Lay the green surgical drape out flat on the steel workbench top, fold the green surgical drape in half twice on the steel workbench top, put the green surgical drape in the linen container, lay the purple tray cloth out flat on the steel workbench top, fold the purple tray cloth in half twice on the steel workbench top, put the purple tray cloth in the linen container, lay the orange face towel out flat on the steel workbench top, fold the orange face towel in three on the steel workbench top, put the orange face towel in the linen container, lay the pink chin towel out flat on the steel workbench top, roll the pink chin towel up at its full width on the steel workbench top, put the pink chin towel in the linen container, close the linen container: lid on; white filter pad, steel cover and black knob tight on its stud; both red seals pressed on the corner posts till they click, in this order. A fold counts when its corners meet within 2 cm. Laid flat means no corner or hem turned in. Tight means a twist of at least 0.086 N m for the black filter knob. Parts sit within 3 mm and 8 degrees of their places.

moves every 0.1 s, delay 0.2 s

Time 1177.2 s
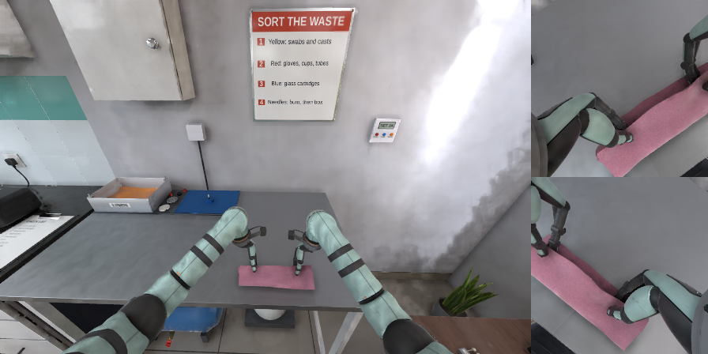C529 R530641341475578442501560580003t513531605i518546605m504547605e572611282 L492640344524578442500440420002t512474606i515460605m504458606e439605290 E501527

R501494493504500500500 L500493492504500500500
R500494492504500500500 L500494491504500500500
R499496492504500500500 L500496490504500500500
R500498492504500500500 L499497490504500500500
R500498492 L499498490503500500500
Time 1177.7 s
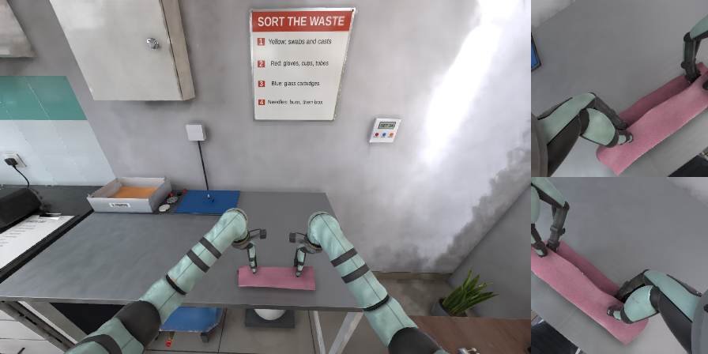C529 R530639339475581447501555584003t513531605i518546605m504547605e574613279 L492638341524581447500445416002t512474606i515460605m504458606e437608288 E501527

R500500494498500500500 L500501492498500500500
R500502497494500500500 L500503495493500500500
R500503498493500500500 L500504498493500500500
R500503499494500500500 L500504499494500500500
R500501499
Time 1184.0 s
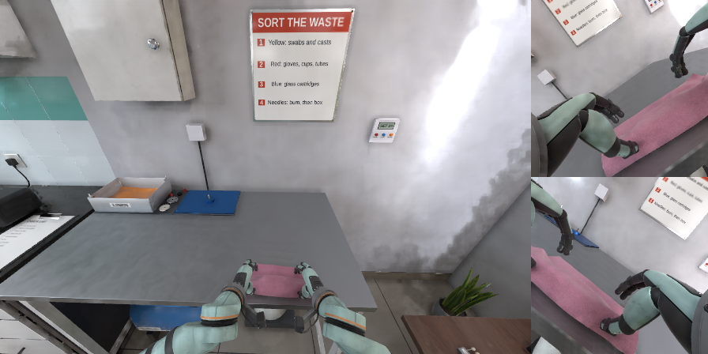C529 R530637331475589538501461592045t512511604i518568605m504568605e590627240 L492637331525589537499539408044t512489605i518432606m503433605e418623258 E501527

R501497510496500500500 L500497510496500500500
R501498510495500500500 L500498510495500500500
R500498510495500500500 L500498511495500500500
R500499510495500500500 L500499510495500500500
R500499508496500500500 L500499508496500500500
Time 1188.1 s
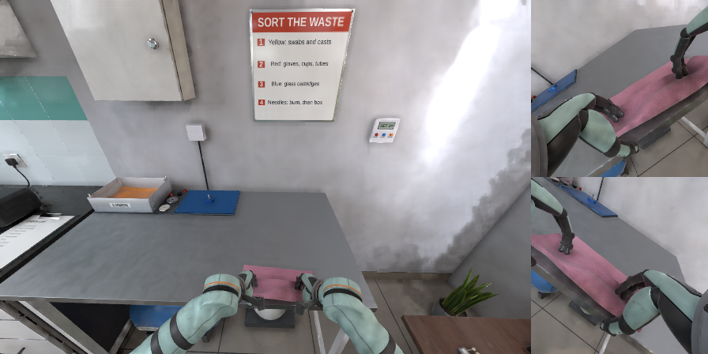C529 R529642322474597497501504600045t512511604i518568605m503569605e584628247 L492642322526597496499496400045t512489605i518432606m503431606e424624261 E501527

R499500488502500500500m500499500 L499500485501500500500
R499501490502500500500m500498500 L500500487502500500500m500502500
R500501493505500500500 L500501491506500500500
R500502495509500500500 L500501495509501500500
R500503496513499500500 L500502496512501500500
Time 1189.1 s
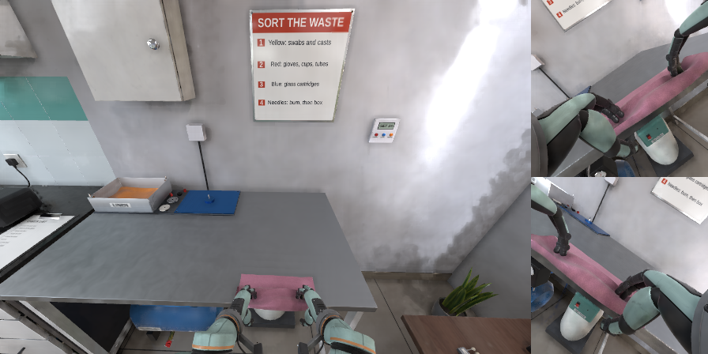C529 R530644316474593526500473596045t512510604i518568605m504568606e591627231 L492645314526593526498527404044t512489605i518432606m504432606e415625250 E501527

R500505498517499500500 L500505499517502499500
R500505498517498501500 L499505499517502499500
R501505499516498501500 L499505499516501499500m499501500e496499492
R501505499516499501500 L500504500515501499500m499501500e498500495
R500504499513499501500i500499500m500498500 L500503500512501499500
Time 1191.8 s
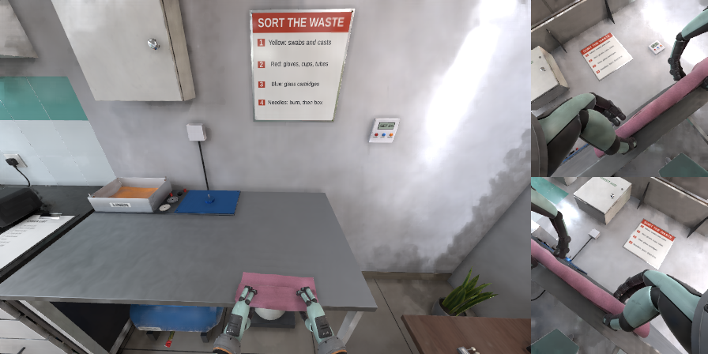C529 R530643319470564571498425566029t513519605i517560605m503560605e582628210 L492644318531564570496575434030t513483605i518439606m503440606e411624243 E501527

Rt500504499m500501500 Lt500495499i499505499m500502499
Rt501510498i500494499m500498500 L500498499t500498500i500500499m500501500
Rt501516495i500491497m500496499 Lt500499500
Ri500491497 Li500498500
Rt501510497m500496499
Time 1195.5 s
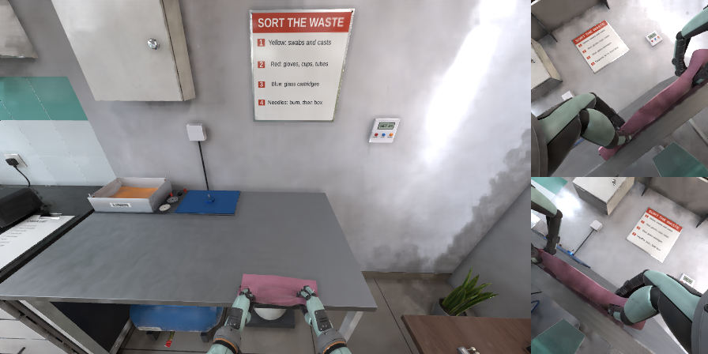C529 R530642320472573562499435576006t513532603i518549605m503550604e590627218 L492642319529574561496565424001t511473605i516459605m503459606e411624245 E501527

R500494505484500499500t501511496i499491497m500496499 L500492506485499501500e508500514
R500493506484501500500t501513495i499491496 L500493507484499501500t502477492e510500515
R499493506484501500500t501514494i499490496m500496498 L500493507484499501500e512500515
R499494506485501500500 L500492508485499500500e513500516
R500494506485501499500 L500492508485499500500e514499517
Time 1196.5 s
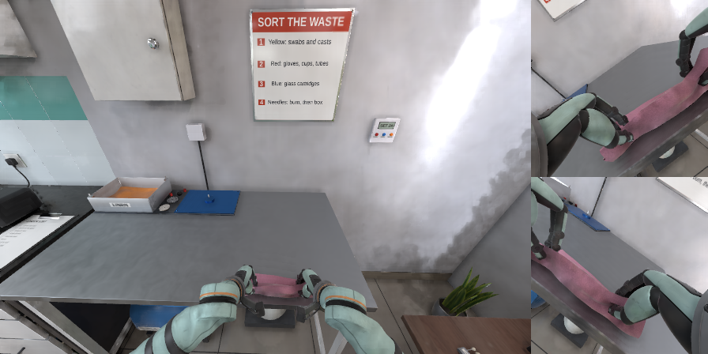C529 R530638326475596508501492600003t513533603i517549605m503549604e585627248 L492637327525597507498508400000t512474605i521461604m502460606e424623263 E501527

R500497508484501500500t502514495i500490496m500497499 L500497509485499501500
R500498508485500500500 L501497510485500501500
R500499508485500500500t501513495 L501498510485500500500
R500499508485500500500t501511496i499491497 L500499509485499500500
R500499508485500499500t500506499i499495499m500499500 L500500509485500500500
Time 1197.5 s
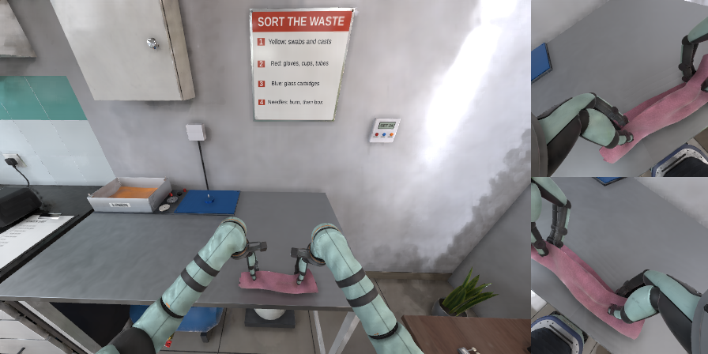C529 R530639333475584453501549587004t513532604i518549605m503549605e575617274 L492637336524585452499451413000t512474605i521462604m502460606e437612283 E501527

R500503505493500500500t501507498i500494498 L499505505494499500500
R500503503496500500500 L500504503495500500500
R500501501498501500500 L500502502
R500500500 L499501500499500500500
R500499499500500500500
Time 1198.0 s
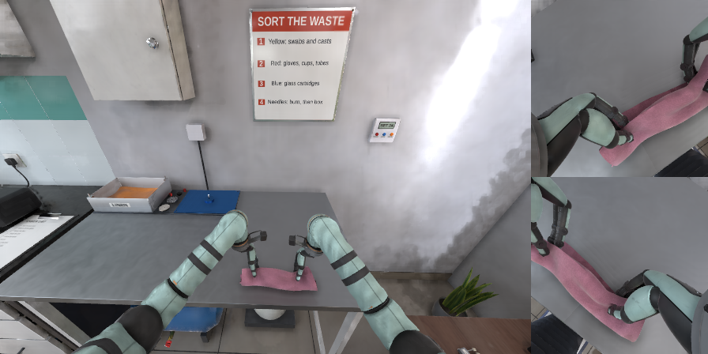C529 R530641336475578443501560580004t513532604i518549605m504549605e574613279 L493639339524578442500440420000t512474605i521462604m502460606e439608287 E501527

hold
hold
R500499500503500500500 L500499499502500500500
R500499501506500500500t500506498m500498499 L500498499505500500500t502480494i496506497m502505497
R500498501510500501500t500504499i500496499m500499500 L500498499508500499500t501490497i497497500m502496498
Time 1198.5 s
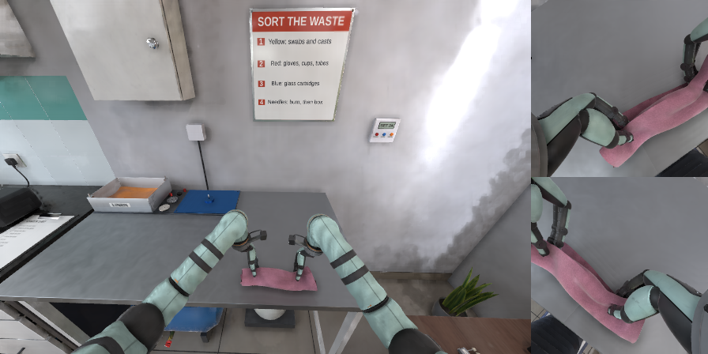C529 R530641337475578443501559581004t513532604i518549605m504549605e574613279 L492640339524578442500441420000t512474605i521462604m502460606e439609287 E501527

R500498502513500501500t500499499i500500499m500501500 L499499499510499499500t500492499i497494501m501495499
R500499503514501500500t500494500i500504500m500504500 L499499500512499499500t500499499i498488501m501488500
R500499504514501500500t500496500i500502500m499502500 L500498502513500500500t501497499i498492500m501494499
R500498505515500500500t500491500i500507500m499506500 L500499504514500500500t501505499i498488499m501490499
R500498505514500500500t500496500i500503500m500503500 L500498505514500500500t500502500i500497500m500499500
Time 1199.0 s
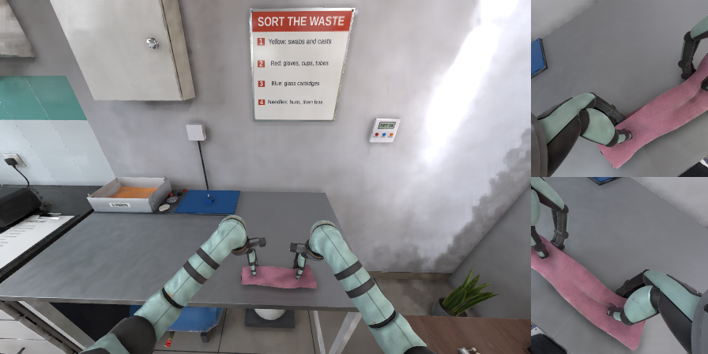C529 R530641339474588461502541591009t513529604i518551605m504551605e576617274 L492640341525587457500455411005t512470605i518453605m503451606e436612284 E501527

R500496504511500500500t500492500i500507500m500508500 L500496504512500500500t500507500i500494500m500495500
R500493504509500500500t500498500i500502500m500503500 L500493503510500499500i501498500
R500489503506500500500t500493500i500507500m500507500 L500489503508500499500t500509500i500492500m500492500
R500486502505500500500t500498500i500502500m500502500 L500486502508500500500t500503500i500498500m500498500
R499486499506500500500t500493500i500507500m500507500 L500486499508500500500t500507500i500494500m500494500
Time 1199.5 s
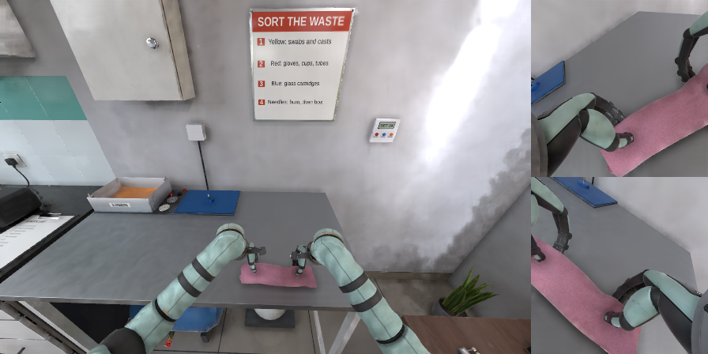C529 R530639343474595481501520598025t513521604i518558605m503558605e578619270 L492638344526594479500478402021t513477604i518444605m504444605e432615279 E501527

R499488495507500500500t500498500i500502500m500502500 L500488495508500500500t500503500i500498500m500498500
R500489489508500500500t500493500i500507500m500507500 L500489491508500500500t500508500i500493500m500492500
R500490486508500500500t500498500i500502500m500502500 L500491488508500500500t500502500i500498500m500498500
R500493488506500500500t500493500i500507500m500507500 L500493489506500500500t500507500i500493500m500493500
R500495491503500500500t500489500i500510500m500510500 L500495492504500500500t500510500i500490500m500490500
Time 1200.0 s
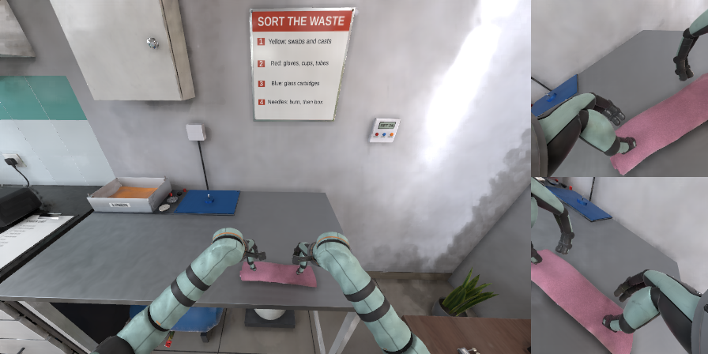C529 R530633341474596493502508600037t512515604i518564605m503565605e580620267 L492633342525596492500492400035t513484604i518437605m504437605e430616277 E501527

R500497495501500500500t500487500i500513500m500512500 L500497496t500515500i500486500m500486500
Lt500511500
Li500494500
hold
L500498498
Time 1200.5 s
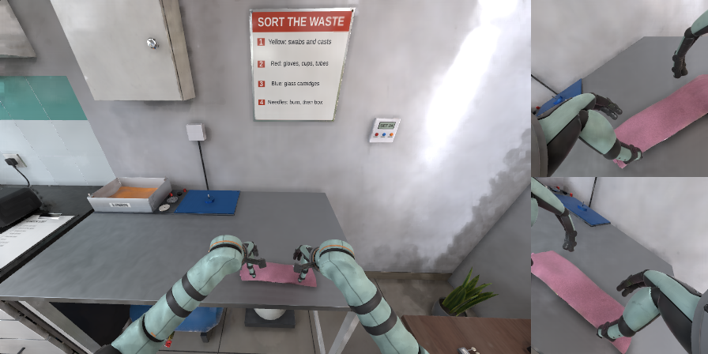C529 R530632338474596497502503600063t512502604i518578606m503577605e581622263 L492631340525597497500497400062t512498604i518423605m504423605e429618274 E501527

hold
R499498498
hold
hold
hold
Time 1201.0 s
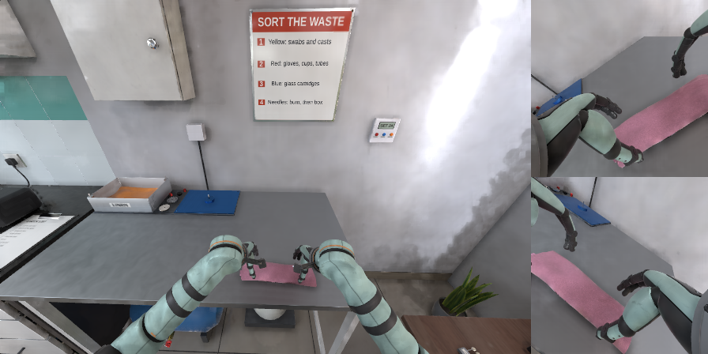C529 R530632338474596497502503600065t512501604i518579606m503578605e581622263 L492631340525597497500497400065t512500604i518422605m504422605e429618274 E501527

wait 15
R500502501501501499500t500498500i500502500m500502500 L501502501500501500500t500502500i500498500m500498500
R501505503501502499500 L503505503501503500500
R501509505501504499500t500493500i500506500m500507500 L506508505501505501500t500506500i500494500m500493500
R501512507501505498500t500498500i500501500m500502500 L506511506501505501500t500502500i500498500m500498500
R501511504501504498500t501495500i500505500m500506500 L504511504501504500500t500505500i500495500m500494500
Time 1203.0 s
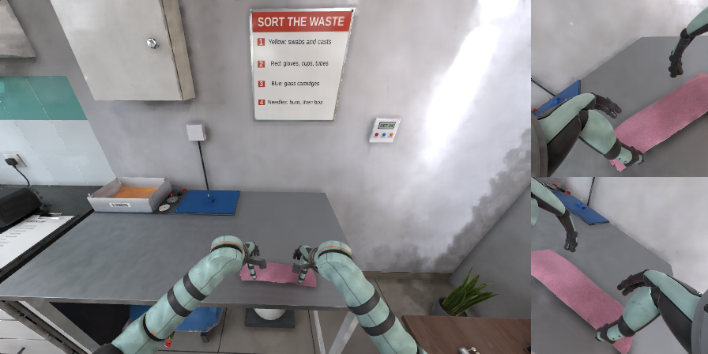C529 R530634340475597499504502600069t512499604i518580606m503580605e581622263 L493633341525597497497497400068t512501604i518420605m504420605e429618275 E501527

R501510501501503499500 L502511501501503500500
R500510499 L500510499
R500509498t500499500 L499508499
R500508499 L500508499
R500507499 L500507499
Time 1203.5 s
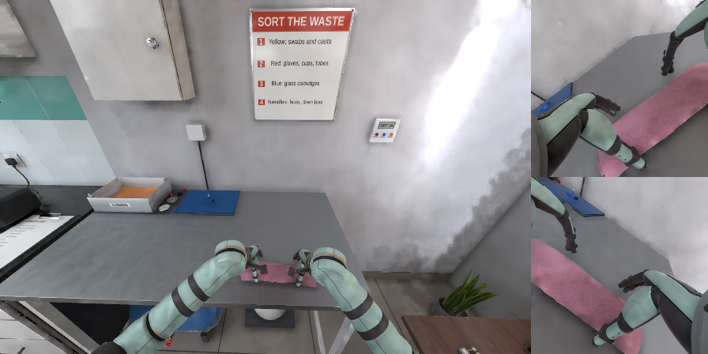C529 R531641341477597501510501600081t513493604i518587605m503586605e580623261 L495641343524597496491499400081t512507604i518414605m504414605e428618275 E501527

R500505499 L500505499
R500503499 L500503499
hold
hold
hold
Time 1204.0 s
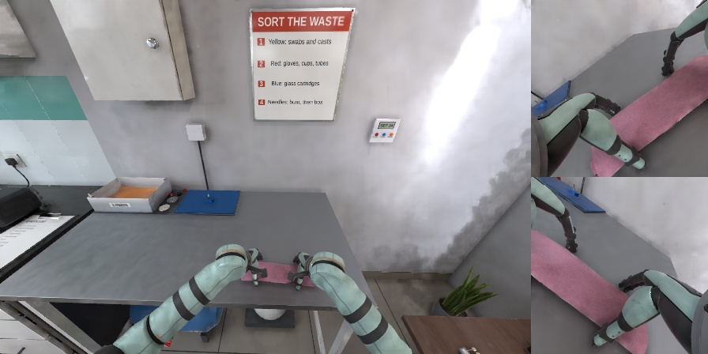C529 R530644341477597501510501600081t513493604i518587605m503587605e581624260 L495644343524597497491499400081t512507604i518414605m504413605e428618274 E501527

R500498500 L500498499
R500497499t500502500i499497500m500497500 L500497499501500500500t500498500i500502500m500503500
R499496499501500500500t500505501i499496501m500498500 Lt500495501i500503501m500502500
Rt500511502i499493501m500496500 L499497499t501489502i500506501m500504500
R500497499t500504500i500496500m500496500 Lt500496500i500504500m500504500
Rt500502499m500495500 L500498499t500498499m500505500
R500499499t500499499i500498499m500495500 Lt500501499i500501499m500505500
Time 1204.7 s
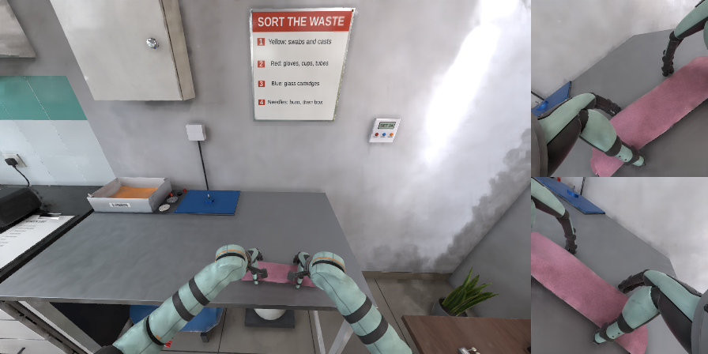C529 R530643341477597502510500600074t513497605i517582606m503584605e581624260 L495643343524597497491499400074t513503605i518417606m504416605e428618274 E501527

R500499499i500501500m500499500 Lt500498499i500505499m500505500
Rt500507500i500495500m500496500 Lt500496500i500504500m500505500
Rt500504500m500495500 Lt500495500i500505500m500505500
Rt500504500i500496500 Lt500497500i500501500m500502500
Rt500503500i500496500m500495500 L500498499t500493500i500505500m500502500
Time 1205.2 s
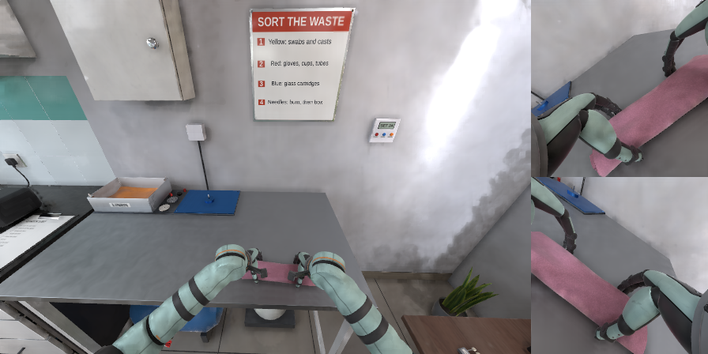C529 R530643341477597502510500600066t513500605i517579606m503579605e581624260 L495643343524597497491499400062t513498604i518424605m504423605e428618274 E501527

Rt500506500m500499500 Lt500486500i500510500m500504500
Rt500513500i500493500m500497500 Lt501481498i500513499m500507499
Rt501519498i500489499m500494499 Lt501484498i500512499m500508499
Rt501517497i500488499m500492499 Lt501487497i500511498m500509499
R500497499t501515497i500488498m500490499 L500498499t500494499i500507499m500507500
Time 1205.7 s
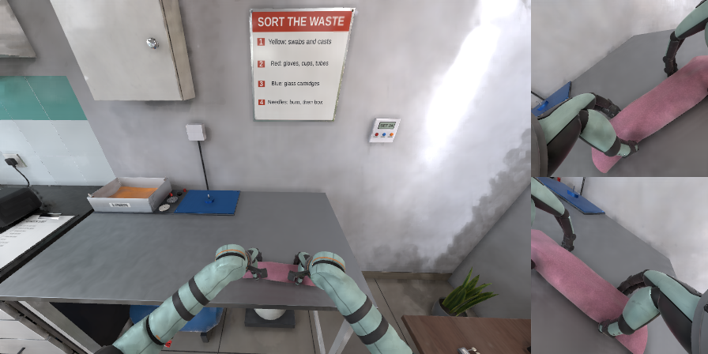C529 R530643341477597502510500600047t513512605i517570606m503573605e581624260 L495643343524597497491499400036t513482604i518436605m504430605e428618274 E501527

R500497499t500512497i500489498m500491499 L500497499t500498500m500506500
Rt500510498i500491498m500492499 Lt499501501i500501501
R500499500t499503500i500496500m500495500 Lt499502501
Rt499499501 L500498499t499502501m500502501
Rt499497501i500499501
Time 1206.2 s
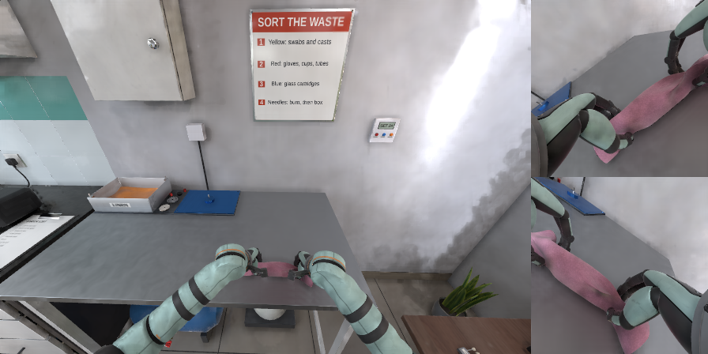C529 R530642341477597502509500600019t514528602i518558604m503561604e581624260 L495642343524597497491500400022t514476603i518443604m504439604e428618274 E501527

R500499498m500499501 Lt500501500
Rt500498501m500499501 Lm500502500
Rt500498501 Lt500501500
hold
Rm500499500
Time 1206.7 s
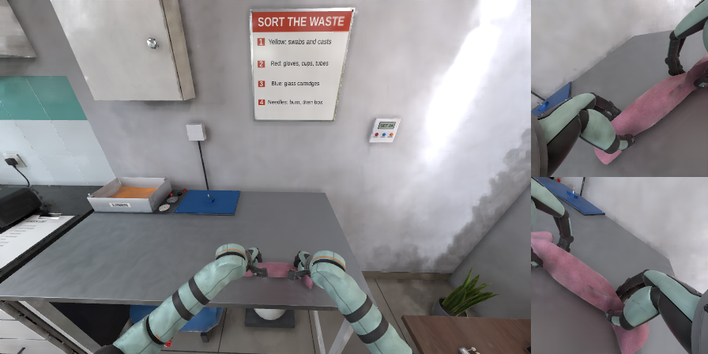C529 R530642341477597502510500600021t513524603i518557605m503559605e581624260 L495642343524597497491500400023t513478604i518443605m504441605e428618274 E501527

Rt500499500
hold
Rt500498500i500501500m500501500 Lt500501500i500499500m500499500
R501499499t500495500i500505500m500504500 L499499499t500505500i500495500m500496500
Rt500491500i500508500m500507500 Lt500508500i500492500m500493500
R500499499t500491500i500508500m500507500 Lt500508500i500492500m500493500
L500499499
hold
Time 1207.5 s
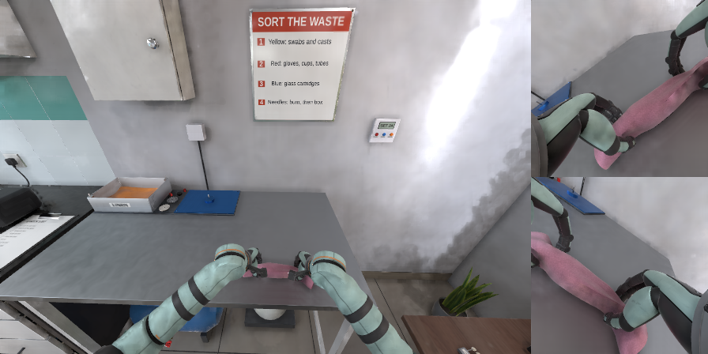C529 R531642341477597502509500600030t513519604i518561605m503561605e581624260 L495642343524597497491499400031t513483604i518439605m504438605e428618274 E501527

hold
hold
Rt500494500i500506500m500506500 Lt500506500i500494500m500495500
Rt500493500i500507500m500507500 Lt500507500i500493500m500493500
hold
Ri500503500
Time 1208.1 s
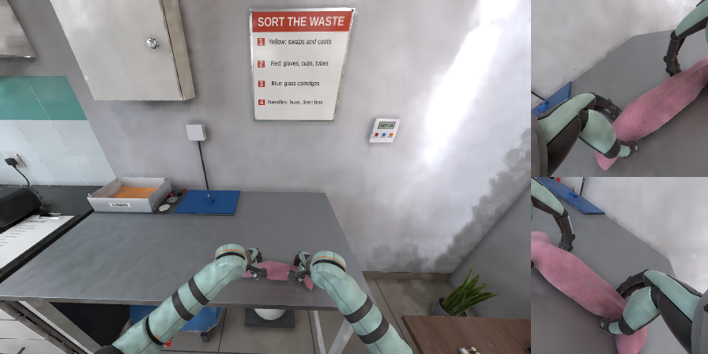C529 R531643341477597502510500600049t513509604i518570605m503570605e581624260 L495642343524597497491499400049t513491604i518430605m504430605e428618274 E501527

hold
Rm500501500
hold
Rt500501500i500499500m500499500 Lt500499500m500501500
Rt500495500i500505500m500505500 Lt500505500i500495500m500495500
Rt500493500i500508500m500507500 Lt500507500i500492500m500493500
Ri500507500 L499498499
hold
Li500499500
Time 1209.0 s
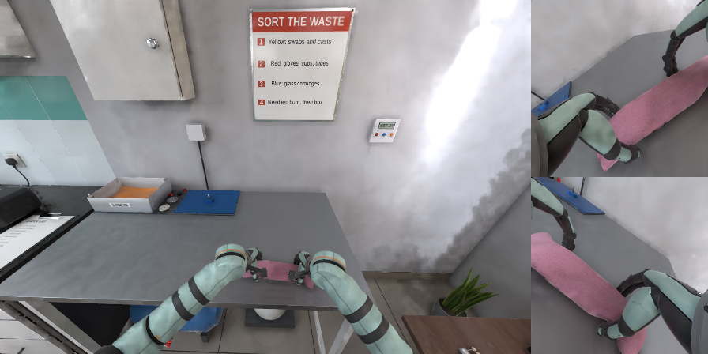C529 R531643341477597502510500600062t513502604i518577605m503577605e581624260 L495642343524597497491499400062t513498604i518423605m504423605e428618274 E501527

hold
hold
Rt500501500i500499500m500499500 Lt500500501i500501500m500501500
Rt500496500i500503500m500503500 Lt500504500i500497500m500497500
R500498499
L500498499t500503500
hold
Rm500501500 Lm500499500
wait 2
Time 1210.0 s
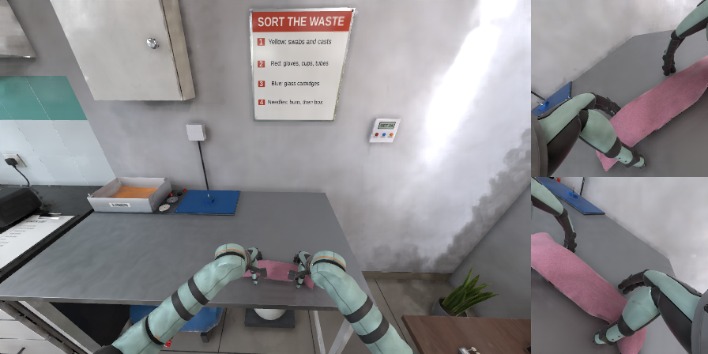C529 R531642341477597502510500600076t513495604i518583605m503583605e581624260 L495642343524597497491499400076t512505604i518416605m504417605e428618274 E501527

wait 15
R503498499i500501500
R506498499t500499500m500501500 L498498499t500501500i500499500m500499500
R509499498 L497498500
R510499498i500501500m500502500 L497498501t500501500i500499500m500498500
R509498499 L497498501
R507498499t500505500i500496500m500497500 Lt500497500i500504500m500503500
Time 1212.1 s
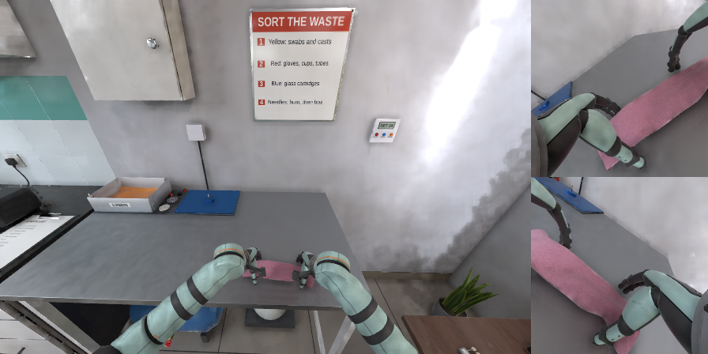C529 R534642341477597502510500600078t513494604i518584605m503584605e583624259 L494642343524597497491499400078t512506604i518415605m504416605e427618274 E501527

R503499499t500505501i500497501m500498500 L499500500t500497501i500503501m500501500
R501500499t500511501i500494501m500496500 L500500501t500491501i500506501m500503500
Rt500502500i500499500m500499500 Lt500497500i500502500m500503500
Rt500507500i500496500m500498500 Lt500495500i500504500m500502500
Rt500500499i500501499m500498500 Lt500503499i500499499m500502500
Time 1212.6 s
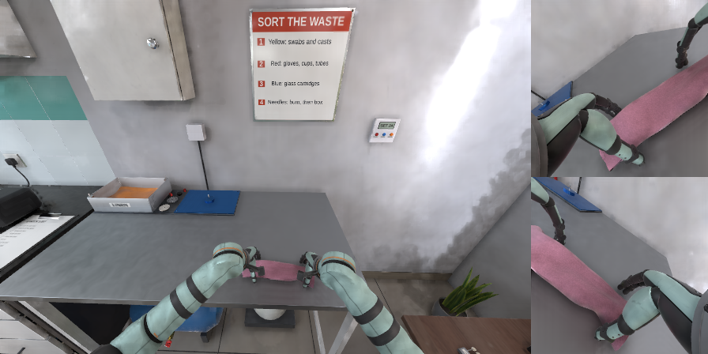C529 R536643341477597502509500600066t513502605i518580606m503582605e585623258 L493642344524597497491499400068t513500606i518421606m504418605e427618274 E501527

R499499499t500503500i500497500m500495500 Lt500499499i500504500m500505500
Ri500497500m500495500 Lt500498499i500504500
Ri500495500m500495500 Li500505500m500505500
Rt500503500i500499500m500499500 Lt500499500i500501500m500501500
Rt500510500i500496500m500498500 Lt500493501i500505500m500503500
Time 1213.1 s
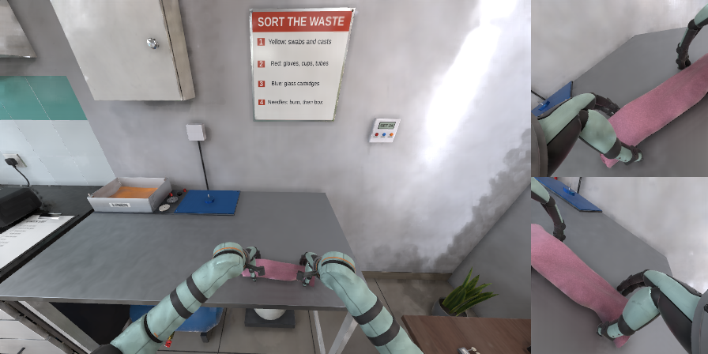C529 R536643341477597502510500600060t513504605i518577606m503577605e584623258 L493642344524597497491500400062t513498604i518424605m504423605e427618274 E501527

Rt500503500m500495500 Lt500497500i500502500
Rt500504500i500496500 Lt500495500i500504500m500505500
Ri500496500m500495500 Li500504500m500505500
Ri500496500m500496500 Lt500496500m500505500
Rt500504500m500498500 Lt500496500m500501500
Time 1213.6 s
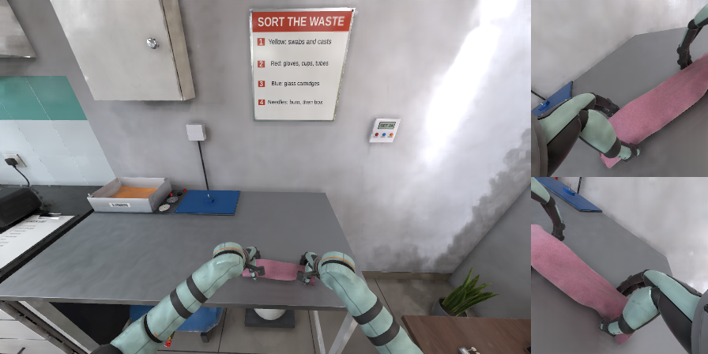C529 R536643341477597502510500600049t513510605i518571606m503571605e584623258 L493642344524597497491499400051t513493605i518429605m504429605e427618274 E501527

Rt500512499i500493500m500496500 Lt501488499i500507499m500503499
Rt501518497i500490499m500494499 Lt501482498i500511499m500506499
Rt501513498i500492499 Li500511499m500507499
Rt500507499i500495499m500495500 Lm500507499
Rt500499500i500499500m500498500 Lt500497500m500505500
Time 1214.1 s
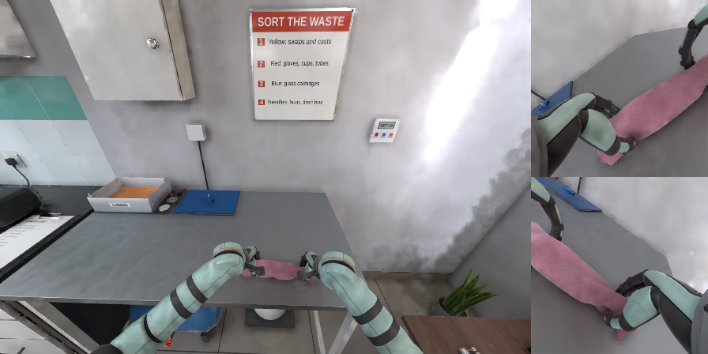C529 R536643341477597502510500600025t514525603i518561605m503564604e584623258 L493642344524597497491499400027t514477603i518440605m504435604e427618274 E501527

Rt499492501i500503500m500501500 Lt499501500m500504500
Rt499488502i500505501m500503501 Lt499502500
Lt499502500
Lt500502501i500500501m500501501
Rt500497500i500501500 Lt500502501i500499501
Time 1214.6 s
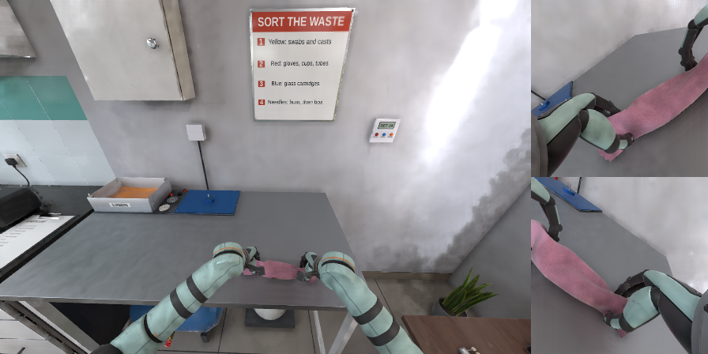C529 R536643341477597502510500600034t513518604i518564605m503565605e584623258 L493642344524597497491499400022t513476603i518443604m504440604e427618274 E501527

hold
Lm500502500
Li500501500
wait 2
Rt500504500i500498500m500498500
R500498500t501510499i500493499m500496499
Rt501517497i500489498m500494498
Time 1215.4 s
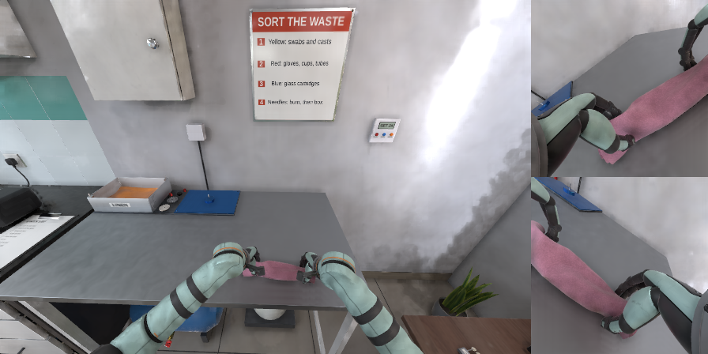C529 R536643341477597502510500600040t513513605i518565606m503565606e584623258 L493642344524597497491500400024t513479604i518444605m504442605e427618274 E501527

Rt501518496i500488498m500493498
Rt501514496i500490498m500493499
hold
Rt500505499i500495499
Rt500501501i500498500
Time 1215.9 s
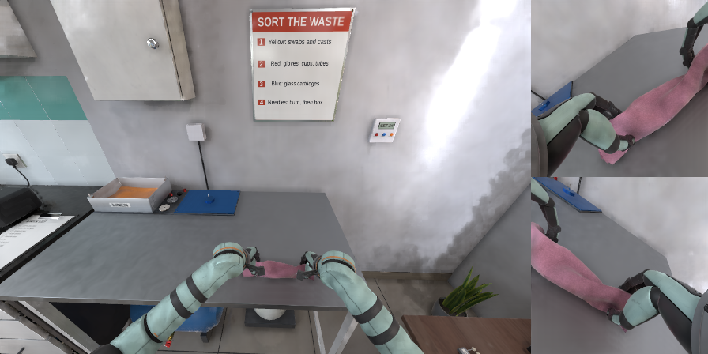C529 R536642341477597502509500600016t514528602i518555604m503558604e584623259 L493642344524597497491500400024t513479604i518444605m504442605e427618274 E501527

R501501500t499499501i500499500m500498500
Rt499499501
R500499499t500499500i500499500 L500498500
R500498499m500498500 L499497499
R500496499t500499500i500500501 L499495499
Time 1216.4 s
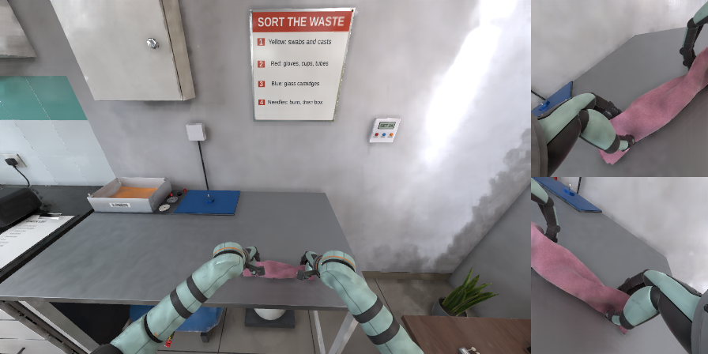C529 R536642341477597502509500600019t513525604i518555605m503558605e585623259 L493642344524597497491499400024t513479604i518444605m504442605e427618274 E501527

R499494499 L500494499
R499493499i500501500 L500493499
R500492499 L500492499
R500491499 L500491499
R499490499 L500490499
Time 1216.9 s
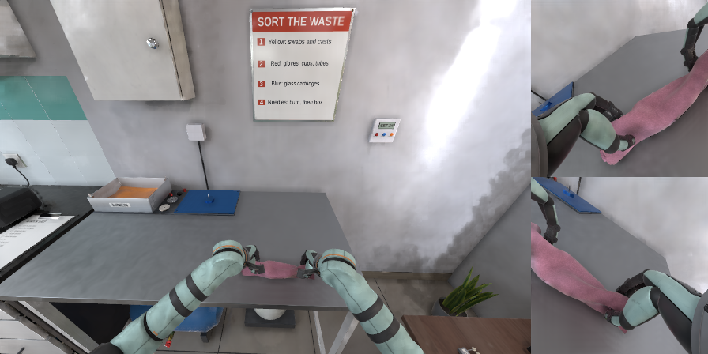C529 R536640341477597502510500600020t513524604i518556605m503556605e584623259 L493640344524597497491499400024t513479604i518444605m504442605e427617274 E501527

R500489499 L500489499
R500488499t499499500 L500488499
R500487499 L500487499t500503500i500496500m500497500
R500487499t499496500i500503500m500503500 L500487499t500508500i500491500m500492500
R499502499 L500502499
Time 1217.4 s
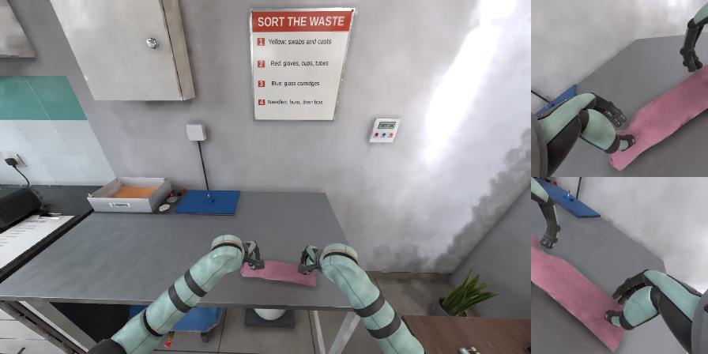C529 R536634341477597502510500600020t513523604i518556605m503556605e583622261 L493634344524597497491500400024t513479604i518443605m504442605e428616276 E501527

hold
R500502499
L499499499
hold
Rt500497500i500503500m500503500 Lt500502500i500498500m500498500
R499498498 L500499498
R497498497t501495500i500505500m500505500 Lt500504500i500496500m500496500
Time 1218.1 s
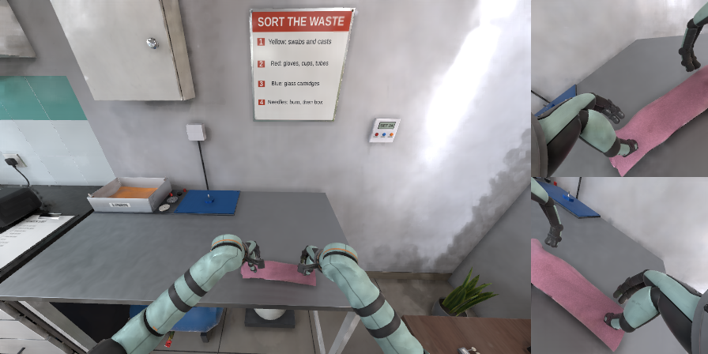C529 R536635341477597502509500600027t512520604i518559605m503559605e583623261 L493635344524597497491499400040t513487604i518435605m504434605e428616276 E501527

R496499497t501492500i500507500m500507500 L500498497t500506500i500494500m500495500
R496499497500501500500t500495500i500504500m500504500 L500498496500501500500t500504500i500496500m500497500
R495499496t500492500i500508500m500508500 L500499496t500508500i500493500m500493500
R495500496499500500500t500497500i500503500m500503500 L500500497t500503500i500497500m500497500
R497500497499501500500t500492500i499507500m500508500 L500500497499500500500t500508500i500493500m500492500
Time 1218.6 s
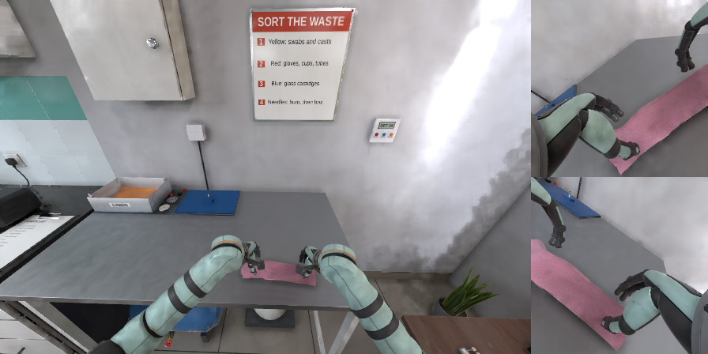C529 R534635340477597502510500599042t513512604i518566605m503566605e582623261 L493635343524597497490499400051t513492604i518429605m504429605e427617275 E501527

R498500498t500497500i499502500m500502500 Lt500503500i500498500m500497500
R499501499t500493500i500507500m500507500 L500500499500501500500t500508500i500493500m500493500
R500503499t500489500i500511500m500510500 L500502499t500506500i500494500m500494500
R500505499m500510500 L500506499
R500507499 L500508499
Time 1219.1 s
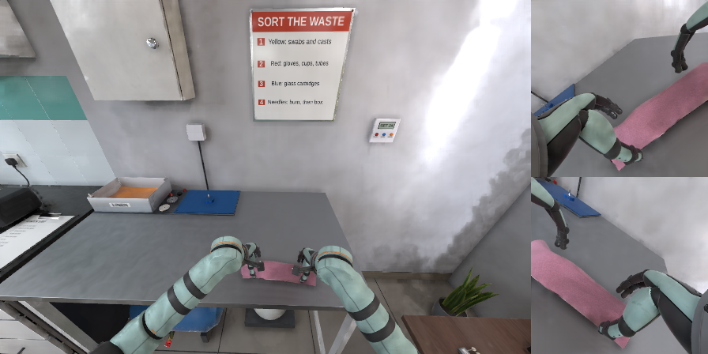C529 R533636340477597501511501599055t513506604i517573605m503573605e581624260 L493636342524597496490499401065t513500605i518422606m504422605e427617275 E501527

R500509499t500497500 L500510499
R501510499 L500510499501500500500
R501507499 L500507499
R500504499 L500504498
hold
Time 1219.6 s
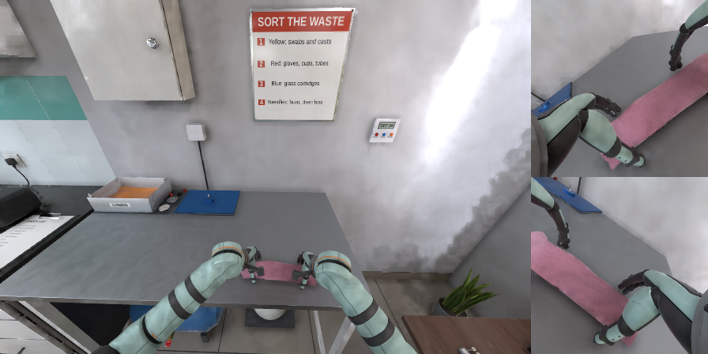C529 R533642340477597501511501599075t512495604i518583605m503583605e582624258 L493642343524597497489499401075t513505604i518417605m504417605e427618273 E501527

hold
hold
Rt500506500i500495500m500495500 L500499500t500495500i500504500m500504500
Rt500507500i500494500 Lm500505500
Ri500494500m500495500 Lt500495500i500504500
Rt500506500i500494500m500495500 Lt500496500i500504500m500505500
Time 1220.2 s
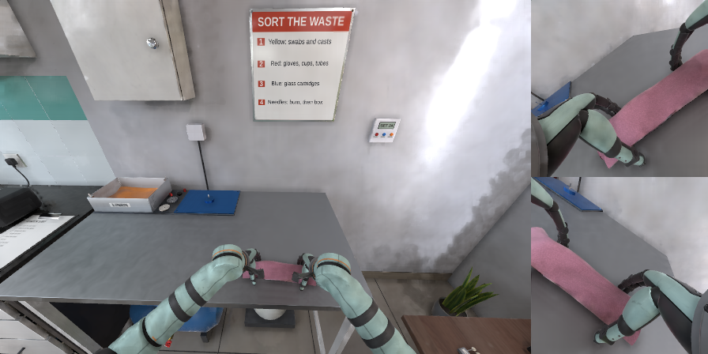C529 R533643340477597501511501599067t513499604i518579605m503579605e582624258 L493643343524597497489499401068t513501605i518420606m504420605e427618273 E501527

Rt500507500i500494500m500495500 Lt500495500i500504500m500505500
Rt500507500i500494500m500495500 Li500504500m500505500
Rt500506500i500494500m500495500 Lt500496500i500504500m500505500
Rt500505500i500494500m500495500 Lt500496500i500504500m500505500
Rt500505500i500495500m500495500 Lt500496500i500504500m500505500
